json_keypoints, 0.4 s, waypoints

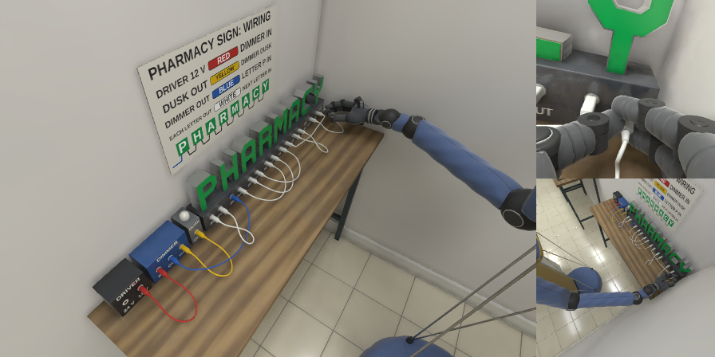R 823 -615 876, 96 -9 -25, -5 -98 17, 0, tips 0 -12 175, 15 -3 174, -15 12 178. Base. Camera 427 470 1608, 38 -58 -72, -83 -56 1
{"arm": {"points": [707.2, -604.6, 906.5, 823.3, -605.3, 874.4, 822.4, -625.0, 877.8], "thumb": [0.0, -11.9, 174.6], "index": [15.2, -3.1, 174.1], "middle": [-15.2, 11.6, 178.4]}, "base": [0.0, 0.0, 0.000]}

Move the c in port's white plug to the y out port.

{"arm": {"points": [717.0, -603.9, 906.4, 833.0, -604.3, 874.3, 832.2, -624.0, 877.7], "thumb": [0.0, 11.3, 162.0], "index": [15.2, -15.5, 166.8], "middle": [-15.2, -11.1, 166.8]}}
